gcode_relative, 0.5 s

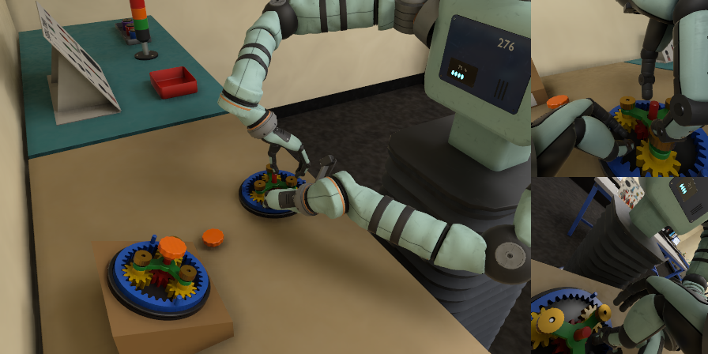R 395 -162 85, 0 1 -100, -83 56 0, 35, tips 13 15 104, 18 63 106, 3 63 105. L 427 -148 17, -24 -65 -73, -93 36 -1, 1, tips 14 -30 104, 13 -50 105, 5 -37 63. Base. Camera 765 490 620, -35 -72 -60, -90 44 0

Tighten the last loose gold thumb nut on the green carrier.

T1 G91 G1 X-10.3 Y3.0 Z-26.2 A0.1 B0.1 C17.8 S35.4
T2 G91 G1 X0.2 Y0.4 Z0.0 A0.0 B0.0 C0.0 S6.3
T2 M100 (thumb) 0.5 -1.0 0.5
T2 M100 (index) 0.3 2.3 -0.2
